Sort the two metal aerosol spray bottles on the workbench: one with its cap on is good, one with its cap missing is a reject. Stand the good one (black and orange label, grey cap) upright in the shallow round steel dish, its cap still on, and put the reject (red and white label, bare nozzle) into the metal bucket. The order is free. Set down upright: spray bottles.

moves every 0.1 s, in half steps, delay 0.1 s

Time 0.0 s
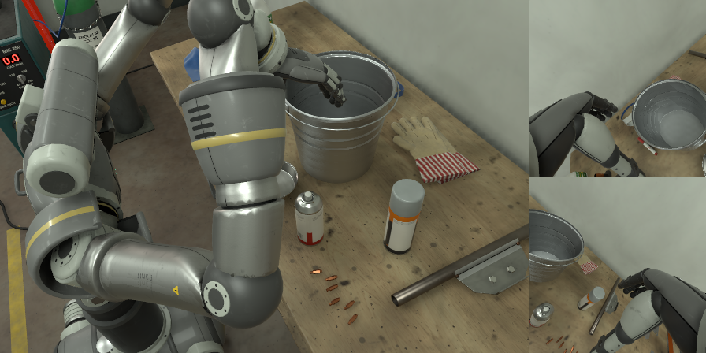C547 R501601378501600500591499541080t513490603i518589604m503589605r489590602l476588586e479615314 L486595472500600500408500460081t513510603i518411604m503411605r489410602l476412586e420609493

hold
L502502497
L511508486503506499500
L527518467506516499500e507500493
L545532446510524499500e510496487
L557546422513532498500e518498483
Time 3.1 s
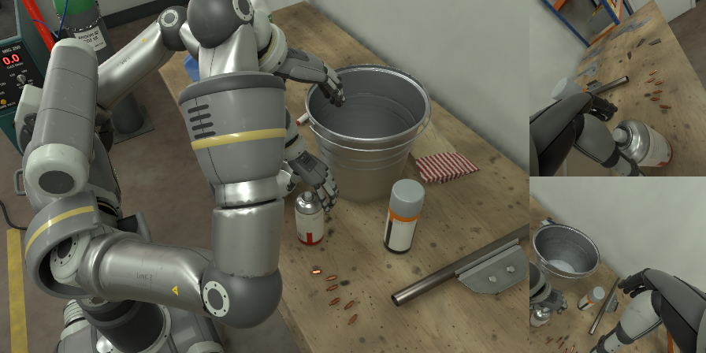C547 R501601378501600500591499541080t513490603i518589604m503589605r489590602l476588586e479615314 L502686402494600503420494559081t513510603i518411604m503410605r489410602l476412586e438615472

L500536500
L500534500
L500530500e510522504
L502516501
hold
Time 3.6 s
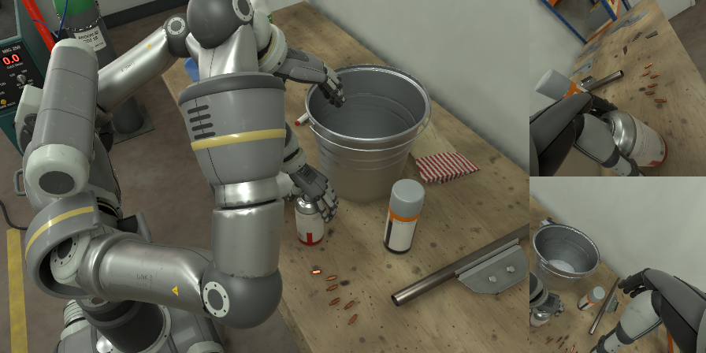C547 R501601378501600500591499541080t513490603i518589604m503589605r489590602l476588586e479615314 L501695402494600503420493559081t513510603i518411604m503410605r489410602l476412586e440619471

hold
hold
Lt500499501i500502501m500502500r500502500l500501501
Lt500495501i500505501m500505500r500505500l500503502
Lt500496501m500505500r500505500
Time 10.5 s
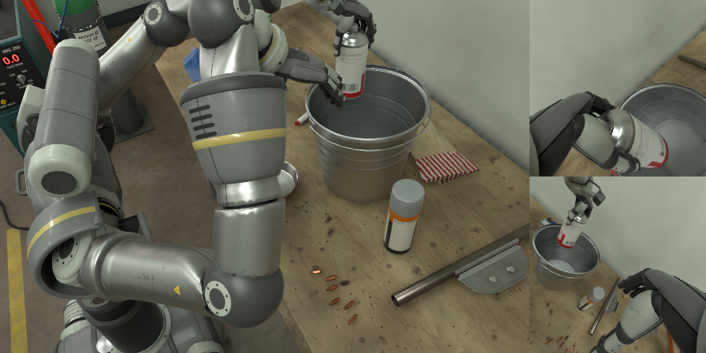C547 R501601378501600500591499541080t513490603i518589604m503589605r489590602l476588586e479615314 L531625451494600497409493460059t512497605i517426605m503425605r490431602l477429591e438602456

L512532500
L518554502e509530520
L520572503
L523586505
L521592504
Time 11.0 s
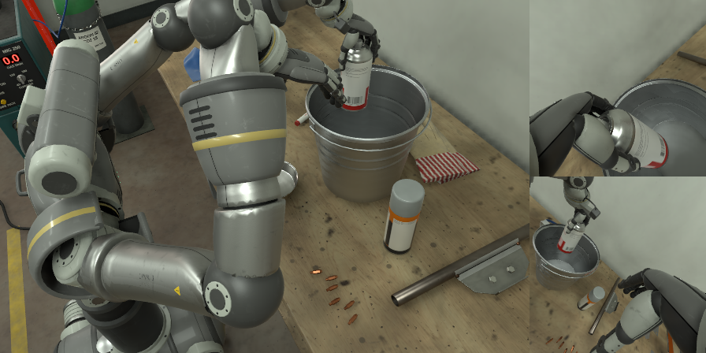C547 R502601378501600500591499541080t513490603i518589604m503589605r489590602l476588586e479615314 L535636451494600497409493460059t512497605i517426605m503425605r490431602l477429591e440608460

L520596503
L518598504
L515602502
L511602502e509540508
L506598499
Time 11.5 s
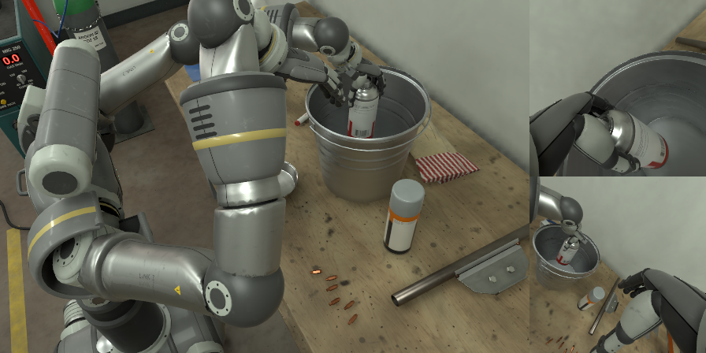C547 R501601378501600500591499541080t513490603i518589604m503589605r489590602l476588586e479615314 L540663452494600497409493460059t512497605i517426605m503425605r490431602l477429591e444620464

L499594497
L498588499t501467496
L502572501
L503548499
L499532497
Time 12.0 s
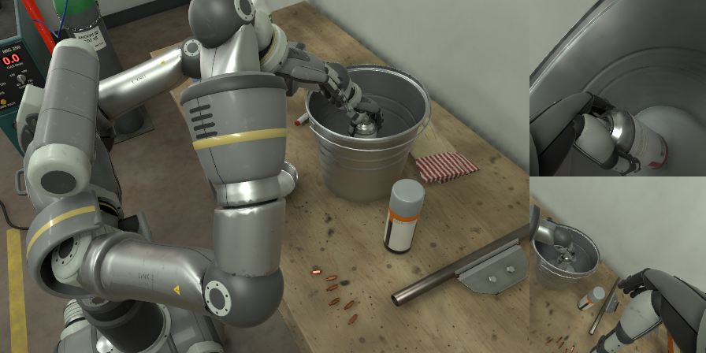C547 R502601378501600500591499541080t513490603i518589604m503589605r489590602l476588586e479615314 L541688452494600497409493460059t512497605i517426605m503425605r490431602l477429591e446631466

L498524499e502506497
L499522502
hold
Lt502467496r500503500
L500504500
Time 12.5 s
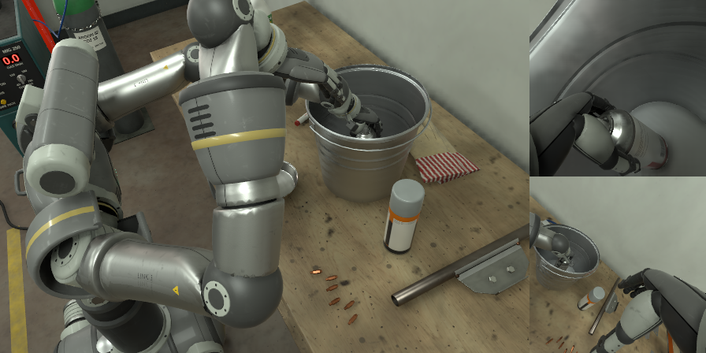C547 R501601378501600500591499541080t513490603i518589604m503589605r489590602l476588586e479615314 L541694452494600497409494460059t512497605i517426605m503426605r490431602l477429591e447633466

hold
L500506500t501475498i499518498m501510498r501502500
Lt500491500i500506500m501503499r500501500
Lt500500501i500499500m500499500r500499500
Lt500500501l500499500
Lt500499500i500499500m500499500r500498500l500498500
Lt500498500i500499500m500499500l500498500
Lt500500501i500497500m500497500r500497500l500498500
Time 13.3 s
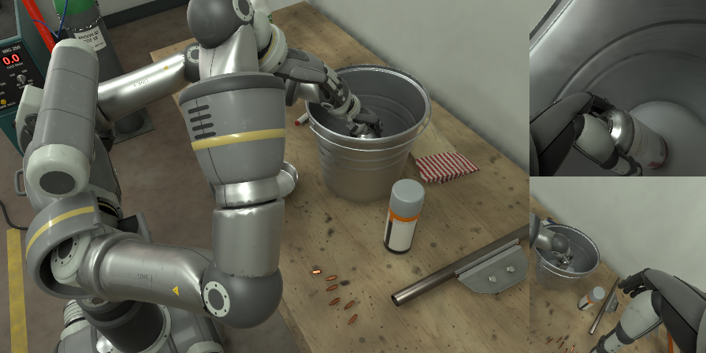C547 R501601378501600500591499541080t513490603i518589604m503589605r489590602l476588586e479615314 L541694452494600497409494460065t512501605i518424605m503424605r489430602l477428591e447634466

Lt500505500i500491500m500491500r500492500l500495500
Lt501508498i500490500m500490500r500487500l500492498
Lt501508498i500494500r501487500l500491497
Lt501507498m501497500l500492496
Lr500496500
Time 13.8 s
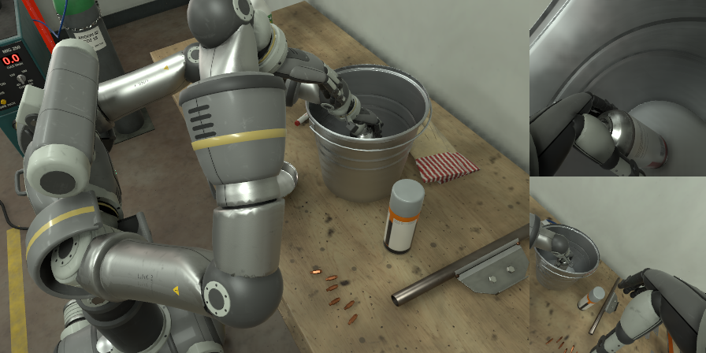C547 R501601378501600500591499541080t513490603i518589604m503589605r489590602l476588586e479615314 L541695452494600497409493460081t513511603i518413605m503413605r489415602l477418589e447634466

L500496500t500502499i500497499m500497500r500495500l500495497
L500484500r500496500
L500470500t500498501m500498500
L500456500
L500444500t500497501
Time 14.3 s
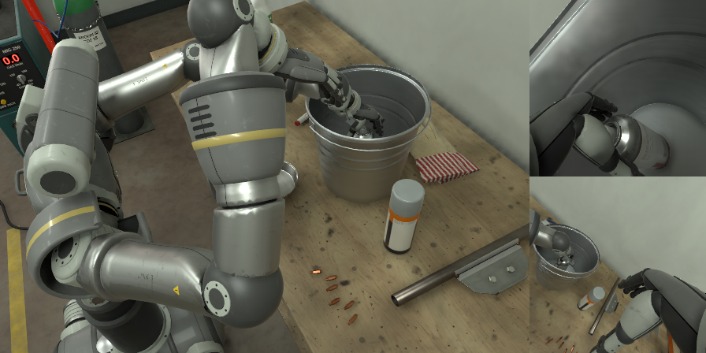C547 R501601378501600500591499541080t513490603i518589604m503589605r489590602l476588586e479615314 L541690452494600497409493460081t513513602i518411604m503410605r490410602l477414587e446632466

L500426500l499498499
L500412500e493458489
L500404500
L498402499
L500404500
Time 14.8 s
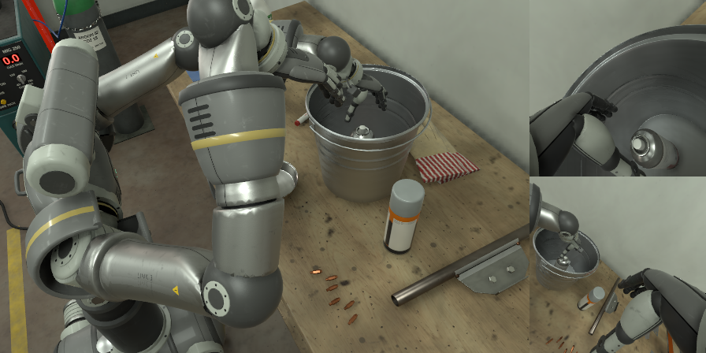C547 R501601378501600500591499541080t513490603i518589604m503589605r489590602l476588586e479615314 L541668452494600497409493460081t513510603i518411604m503410605r490410602l476412586e445623464

L502406501e502484473
L501416498
L500430500e507496469
L500448500
L499468502
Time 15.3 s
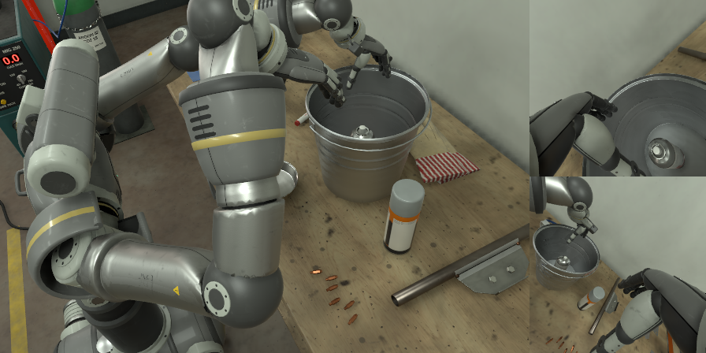C547 R501601378501600500591499541080t513490603i518589604m503589605r489590602l476588586e479615314 L541645452494600496409493460081t513510603i518411604m503410605r490410602l476412586e446618456

L500480500
hold
hold
hold
hold
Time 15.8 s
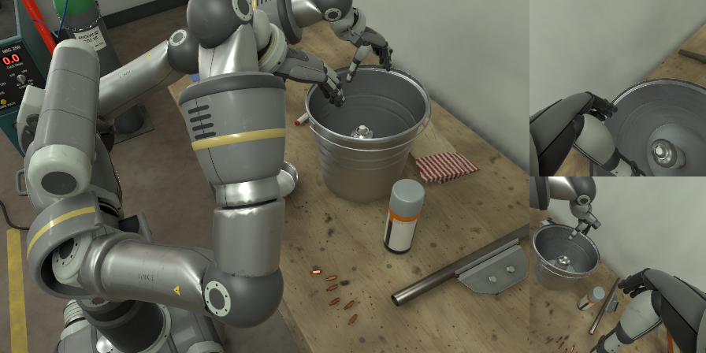C547 R501601378501600500591499541080t513490603i518589604m503589605r489590602l476588586e479615314 L541642452494600497409493460081t513510603i518411604m503410605r490410602l476412586e446618453

hold
R502500501
R511508505504502500500
R526520511510504504500
R542534516517508506500e505526489
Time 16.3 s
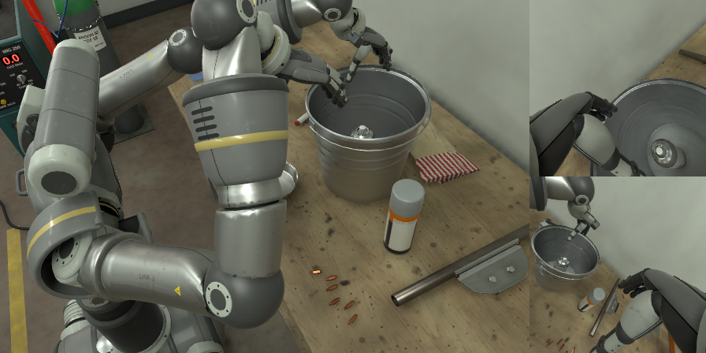C547 R503602379501600502592499540080t513490603i518589604m503589605r489590602l476588586e480616314 L541642452494600497409493460081t513510603i518411604m503410605r490410602l476412586e446618453

R558550524524510507500
R570564524528512508500
R583578525532516508500e504554474
R591590523536520510500
R591600516537522509500
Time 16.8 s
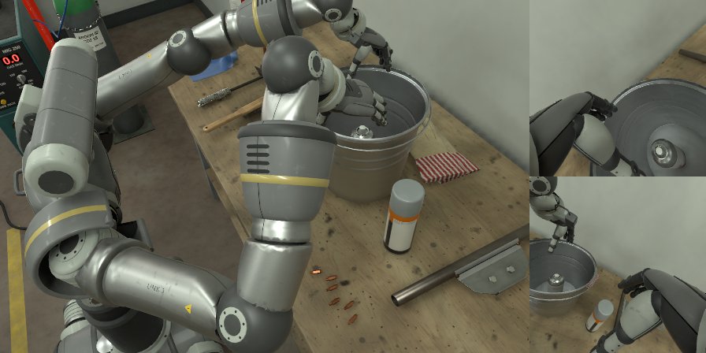C547 R521619385495596527596497528080t513490603i518589604m503590605r489590602l476588586e481627310 L541642452494600497409493460081t513510603i518411604m503410605r490410602l476412586e446618452

R587608507538524507500e490564463
R582616496536524506500
R576620488535524505500
R565618479533522504500
R551612470530520504500
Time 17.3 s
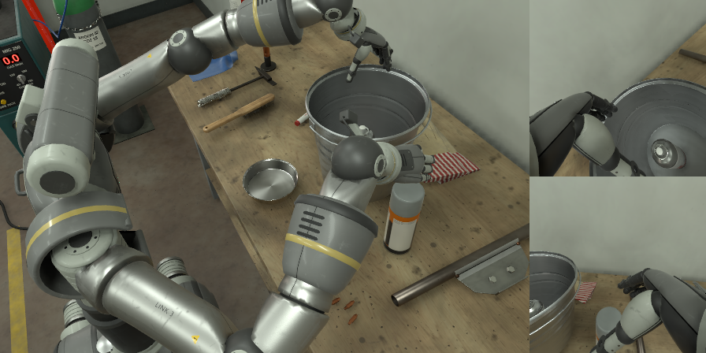C547 R544649386498582558600498506080t513490603i518589604m503590605r489590602l476588586e478644301 L541642452494600497409493460081t513510603i518411604m503410605r490410602l476412586e446618452

R537602466527518502500
R525592466522516502500e472522469
R516578470518512502500
R510560473513508501500
R504544479509506501500
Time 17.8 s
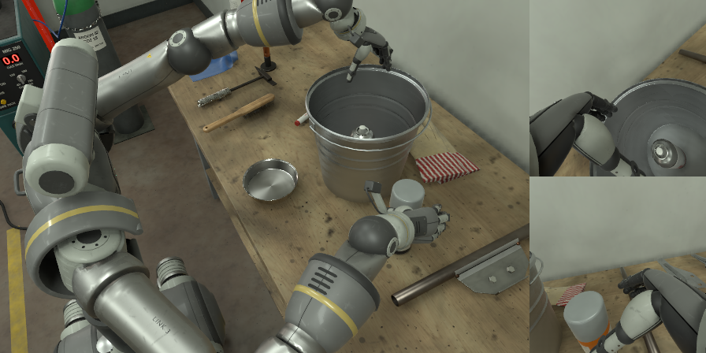C547 R551674378506567574600500492080t513490603i518589604m503590605r489590602l476588586e471653292 L541642452494600497409493460081t513510603i518411604m503410605r490410602l476412586e446617452

R502526485506504499500
R500512496
hold
hold
R501512514
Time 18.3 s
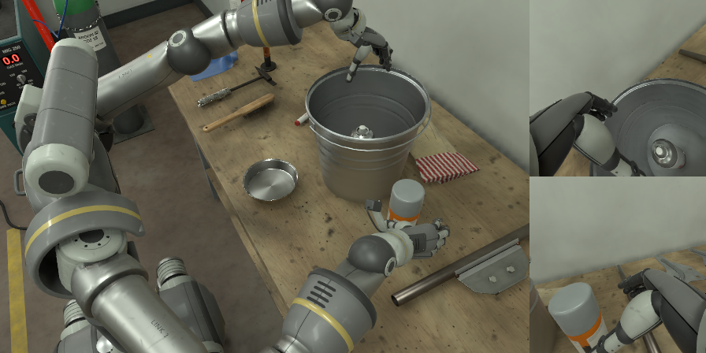C547 R552679376508565576599500489080t513490603i518589604m503590605r489590602l476588586e469654290 L541642452494600497409493460081t513510603i518411604m503410605r490410602l476412586e446618452

R499522528
R501528536501500503500
R501528536
R502528534500500500500
R502528532
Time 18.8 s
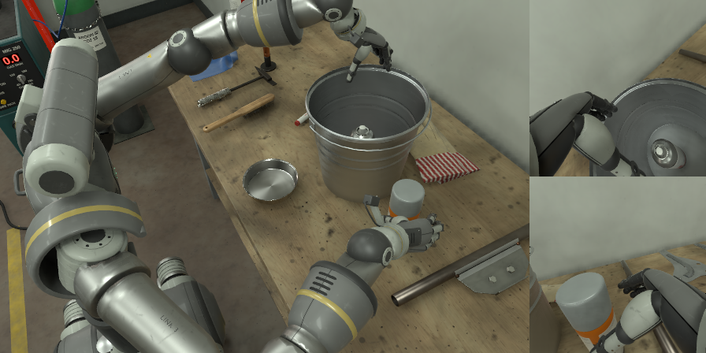C547 R552685383507565576599501490080t513490603i518589604m503590605r489590602l476588586e472657294 L541642452494600497409493460081t513510603i518411604m503410605r490410602l476412586e446618452

R503526530
R503526530
R504524528
R503520525
R501512514
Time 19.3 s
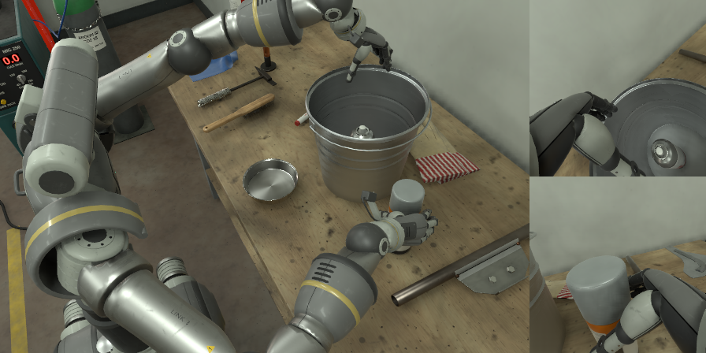C547 R553692391507565576599501490080t513490603i518589604m503590605r489590602l476588586e476662299 L541642452494600497409493460081t513510603i518411604m503410605r490410602l476412586e446618452

hold
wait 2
Rt500501501i500498501m500498500r500498500l500499501
Rt500504501i500495501m500495500r500495500l500497502
Rt500504501m500495500r500495500
Rt500506501i500495500m500495500r500495500l500497502
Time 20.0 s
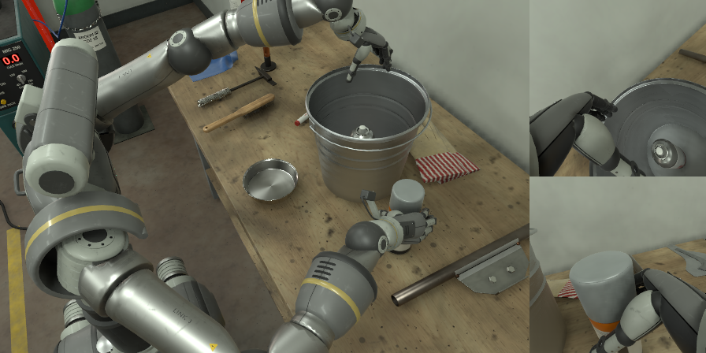C547 R553693393507565576599501489080t513492604i518585605m503586605r490586602l476586587e476663301 L541642452494600497409493460081t513510603i518411604m503410605r490410602l476412586e446618452

Rt500507500i500495500m500495500r500495500l500497502
Ri500495500m500495500r500495500l500496502
Rt500504500i500495500m500495500r500495500l500496502
Rt500506500i500495500m500495500r500495500l500496502
Rt500506500i500495500m500495500r500495500l501496502
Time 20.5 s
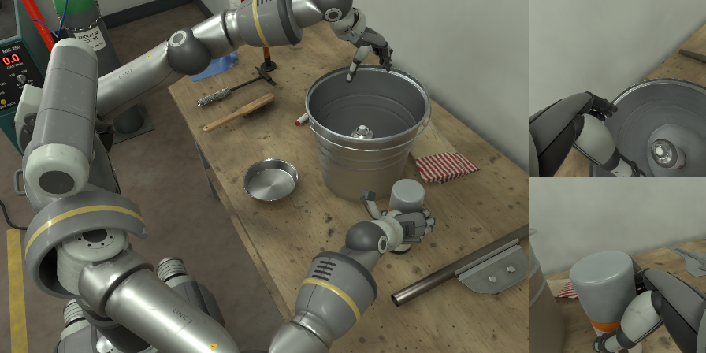C547 R553693392507565576599501489065t513500604i518577605m503579605r490579602l476580590e476663301 L541642452494600497409493460081t513510603i518411604m503410605r490410602l476412586e446618452

Rt500501500i500499500m500495500r500495500l501496502
Rt500508500i500496500m500498500r500495500l500495501
Rt501523499i500489500m500495500
Rt502537494i500481499m500492499r500496500
Rt503540492i499479499m500490499r500495500
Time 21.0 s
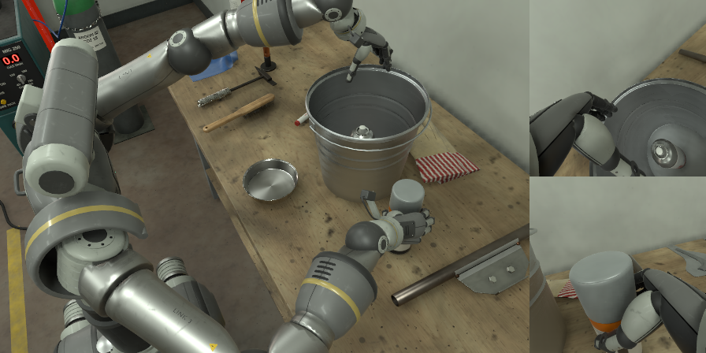C547 R553693393507565576599501489060t513503604i518575605m503576605r490574602l477571593e476663301 L541642452494600497409493460081t513510603i518411604m503410605r490410602l476412586e446618452

Rt503540491i499478498m500488498r500494500l500501499
Ri499477498l500501499
Rt502539491l500501499
Rr501494500l499502499
hold
R500498500
R500490500
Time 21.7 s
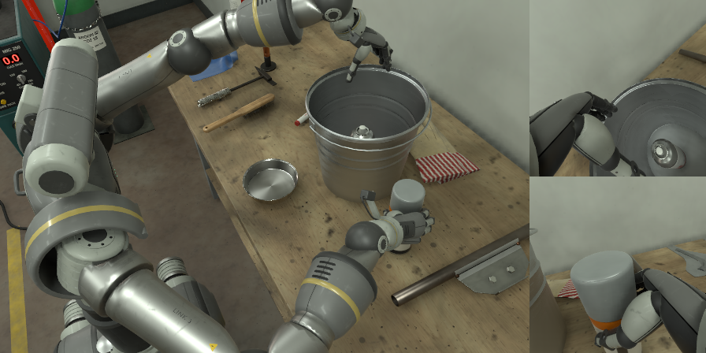C547 R553693393507565576599501490059t513504605i518576605m503576605r489574602l478568593e476663301 L541642452494600497409493460081t513510603i518411604m503410605r490410602l476412586e446618452

R500480500
R500468500
R500464500
R498464499
R498472499
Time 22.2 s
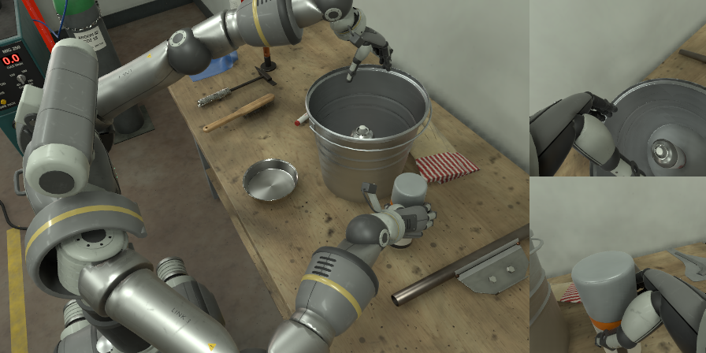C547 R553687393507565576599501489059t513504605i518576605m503576605r489574602l477568593e477661301 L541642452494600497409493460081t513510603i518411604m503410605r490410602l476412586e446617452

hold
R500494500
hold
hold
R497480501500496500500
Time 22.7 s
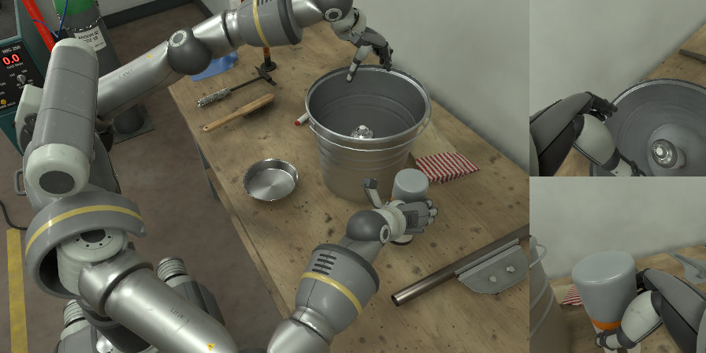C547 R553684392507565576599501489059t513504605i518576605m503576605r489574602l477569593e477660300 L541642452494600497409493460081t513510603i518411604m503410605r490410602l476412586e446618452

R489460503500494500500
R466450505500492500500
R441456508500488500500e489476477
R417472513500484500500t501539491m501487499l500502498
R403488516500482500500
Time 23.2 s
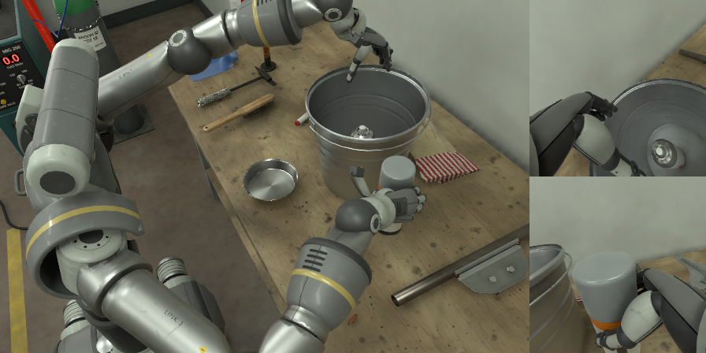C547 R544675394502565576600501497059t513504605i518576605m503576605r489574602l477569593e475656298 L541642452494600497409493460081t513510603i518411604m503410605r490410602l476412586e446618452

R395496518500482500500
R393496521500484500500
R397498530500484500500
R400500540502482501500
R407500548502482501500
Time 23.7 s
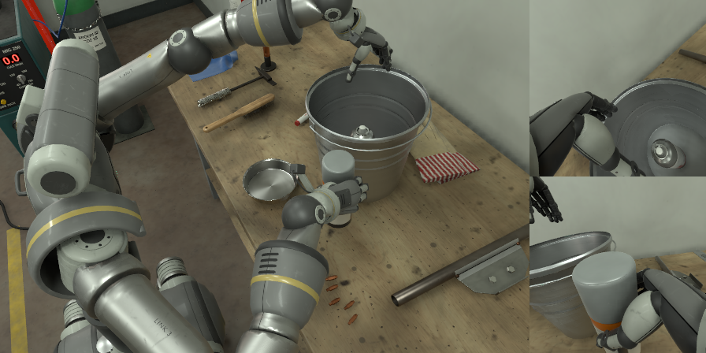C547 R516674401490565575599501513059t511504605i518575605m503577605r489574602l478569593e470655291 L541642452494600497409493460081t513510603i518411604m503410605r490410602l476412586e446618453

R412498559500482500500
R419500570500482500500e536512548
R427502580500482500500
R436500585500482500500
R440498590500482500500t504539491l499502498
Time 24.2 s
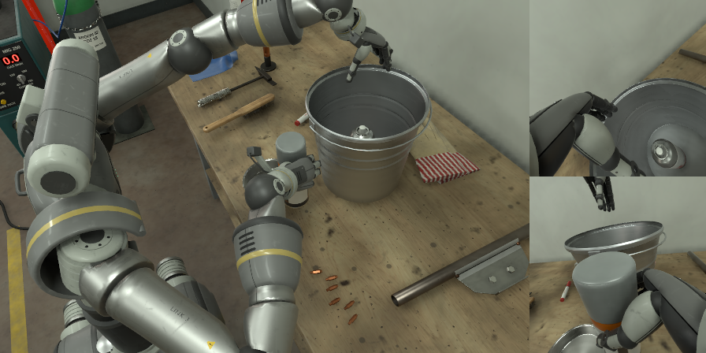C547 R494675420477565573596501529059t511504605i518575605m503577605r489574602l478569593e477658301 L541642452494600497409493460081t513510603i518411604m503410605r490410602l476412586e446618453

R442504591500484500500
R445514586500486500500e532522593
R459534564500490500500
R474548538
R488550519
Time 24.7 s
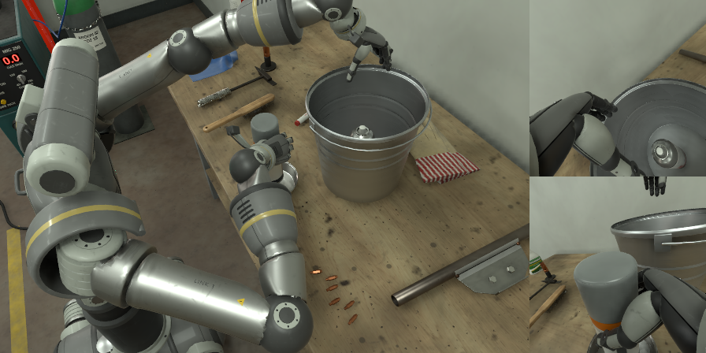C547 R480680441468565569591501541059t512504605i518575605m503576605r489574602l477571591e487666324 L541642452494600497409493460081t513510603i518411604m503410605r490410602l476412586e446617452

R498538508
R500528500
R499522497
R499512497
hold
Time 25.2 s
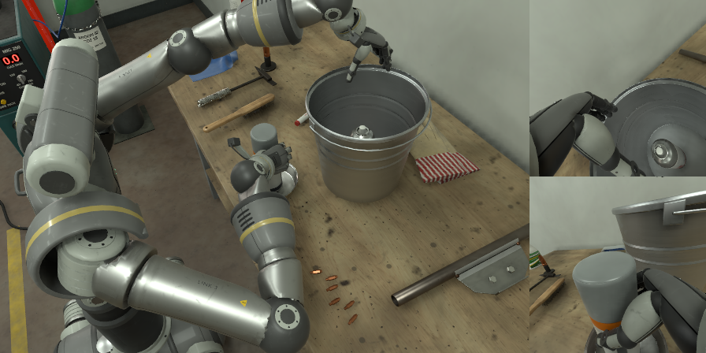C547 R479689443468565570591501541059t513504605i518575605m503576605r489574602l477571591e486673326 L541642452494600497409493460081t513510603i518411604m503410605r490410602l476412586e446618452

hold
R500506500t501520498i499488500m500493500r500497500
Rt499500500i499500500m499500500r499500500
Rt499500500i500501500m500501500r500501500l500501500
Rt499500500r500501500
Rt499500500i500501500m500501500r500501500l500502500
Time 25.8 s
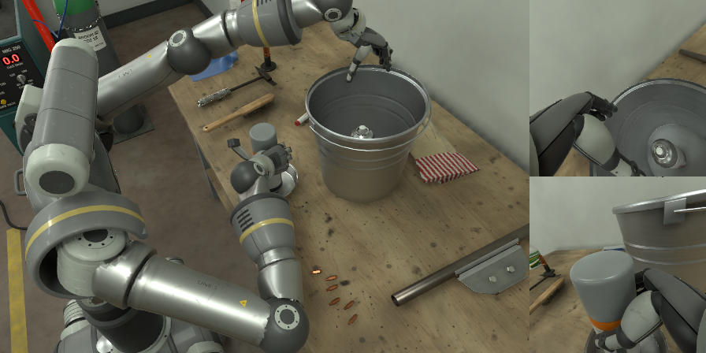C547 R479690443468565569591500541063t514502604i518577605m503578605r489575602l477571591e486673326 L541642452494600497409493460081t513510603i518411604m503410605r490410602l476412586e446618452

Rm500501500r500502500l500502500
Rt500496500i500504500m500505500r500505500l500505500
R500498500t500492499i500507500m500508500r500508500l500509498
Rt500491500i499508500m500510500r500509500l500510496
Rt500493500r500508500l500508496
Ri500503500m500503500r500504500
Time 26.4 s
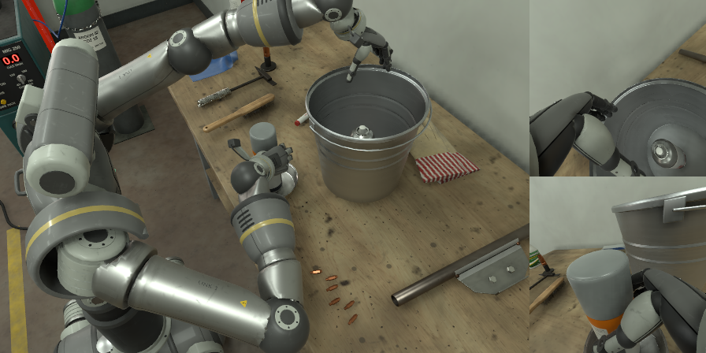C547 R479690443468565569591501541079t513494604i518585605m503586605r489583602l477581589e486673326 L541642452494600497409493460081t513510603i518411604m503410605r490410602l476412586e446618452

Ri500501500m500499500
R504494493t500498500i500501500m500501500r500503500l499505497
R509484482m500501500
R513474471m500501500
R516464463
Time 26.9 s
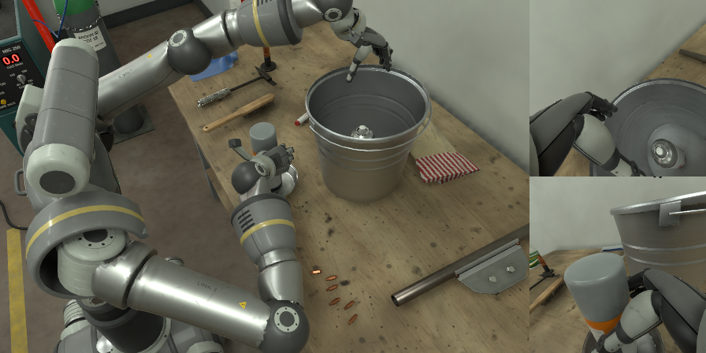C547 R480688441468565569591501541080t513490603i518588605m503590605r489590602l477585587e486672324 L541642452494600497409493460081t513510603i518411604m503410605r490410602l476412586e446618452

R522452453
R526438443
R526426439
R526418443
R526422450e482444453
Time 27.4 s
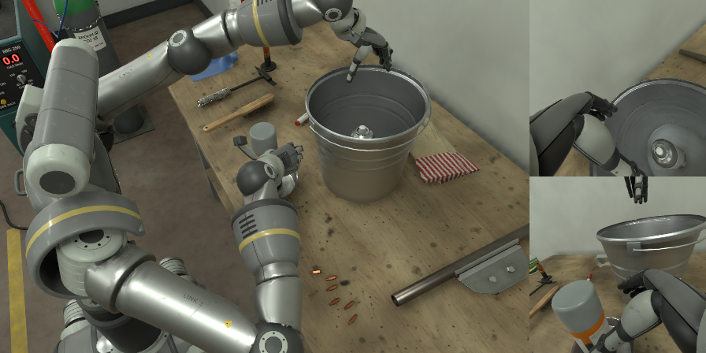C547 R486674428469565569591501541080t513490603i517588605m503590605r489590602l477585587e483660310 L541642452494600497409493460081t513510603i518411604m503410605r490410602l476412586e446618452

R523430458
R518444467
R513458475
R509474485
hold
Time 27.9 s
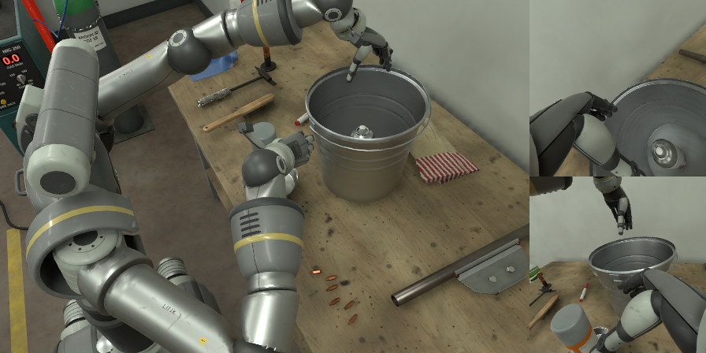C547 R491657417468565569591501541080t513490603i517588605m503590605r489590602l477586587e478650300 L541642452494600497409493460081t513510603i518411604m503410605r490410602l476412586e446618452

R501498498l500502499
hold
hold
hold
hold
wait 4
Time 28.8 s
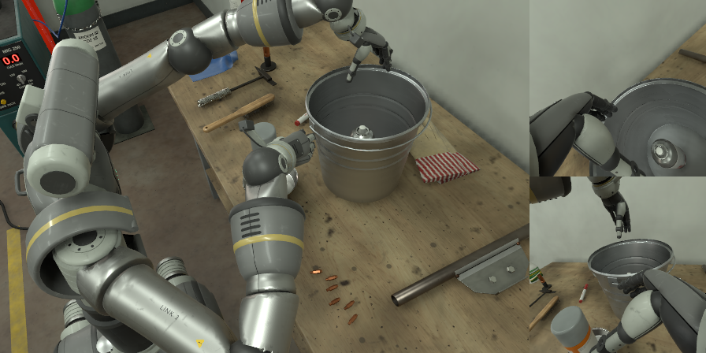C547 R492655416468565569591501541080t513490603i517588605m503590605r489590602l476588586e478649300 L541642452494600497409493460081t513510603i518411604m503410605r490410602l476412586e446618452

hold
hold
hold
hold
hold
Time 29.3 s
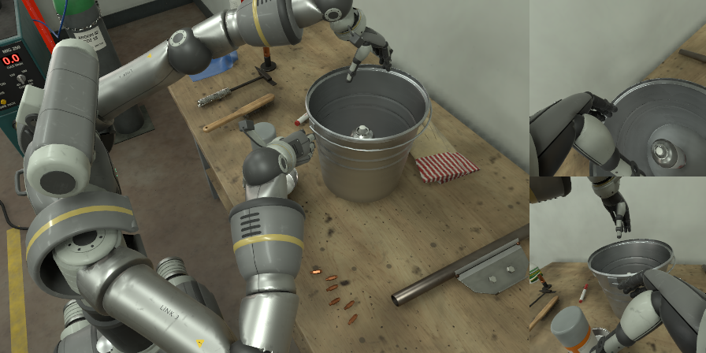C547 R492655416468565569591501541080t513490603i517588605m503590605r489590602l476588586e478649300 L541642452494600497409493460081t513510603i518411604m503410605r490410602l476412586e446618452

hold
hold
hold
hold
hold
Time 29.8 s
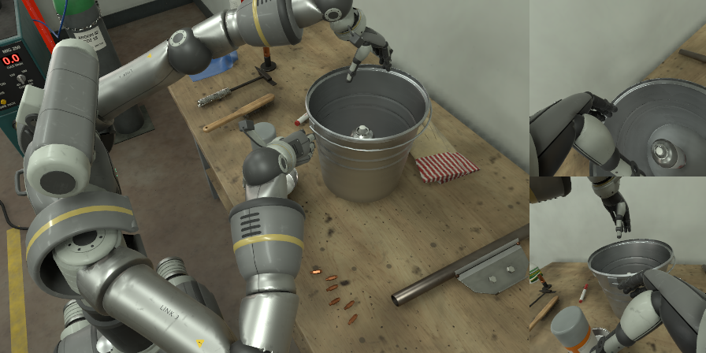C547 R492655416468565569591501541080t513490603i517588605m503590605r489590602l476588586e478649300 L541642452494600497409493460081t513510603i518411604m503410605r490410602l476412586e446618452

done
